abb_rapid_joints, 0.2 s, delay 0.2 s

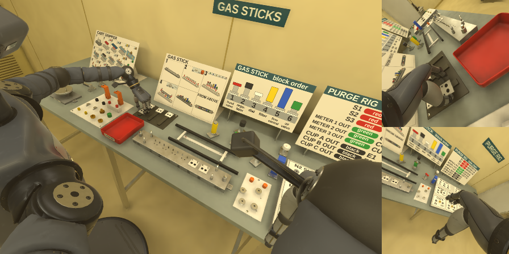R joints 50 122 -26 110 117 -71 4, 351 -492 1207, 0 0 -100, 100 0 0, 96, tips 15 -12 123, 21 106 124, 4 106 125, -13 107 122, -28 104 102. L joints 64 56 -70 73 112 -70 -73, 559 318 863, 0 0 -100, -17 99 0, 36, tips 15 -21 124, 24 -72 126, 6 -72 125, -10 -40 66, -22 -39 59. Torso joints 678. Base. Camera 117 -455 1520, 56 49 -66, 71 -70 8
T_ROB_R: MoveAbsJ [49.9,122.2,-26.4,109.7,117.3,-70.6,3.8], vmax, fine, tool0;
T_ROB_R: g_MoveTo 96.0;
T_ROB_R: Set_thumb [14.9,-12.0,123.1];
T_ROB_R: Set_index [21.1,105.7,124.2];
T_ROB_R: Set_middle [3.9,106.3,125.3];
T_ROB_R: Set_ring [-12.6,106.7,121.6];
T_ROB_R: Set_little [-28.2,104.4,102.2];
T_ROB_L: MoveAbsJ [63.7,55.6,-69.7,73.0,112.1,-70.2,-73.0], vmax, fine, tool0;
T_ROB_L: g_MoveTo 36.2;
T_ROB_L: Set_thumb [15.0,-20.5,124.3];
T_ROB_L: Set_index [24.2,-71.7,125.5];
T_ROB_L: Set_middle [6.4,-71.8,125.3];
T_ROB_L: Set_ring [-10.0,-40.2,66.1];
T_ROB_L: Set_little [-21.6,-38.8,59.4];
Set_torso [677.6];
Set_base [0.0,0.0,0.0];

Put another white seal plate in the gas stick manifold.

T_ROB_L: g_MoveTo 18.9;
T_ROB_L: Set_thumb [15.9,-35.6,121.6];
T_ROB_L: Set_index [23.2,-64.8,124.5];
T_ROB_L: Set_middle [6.4,-66.0,123.4];
T_ROB_L: Set_ring [-10.0,-40.2,63.1];
T_ROB_L: Set_little [-20.6,-39.8,57.4];
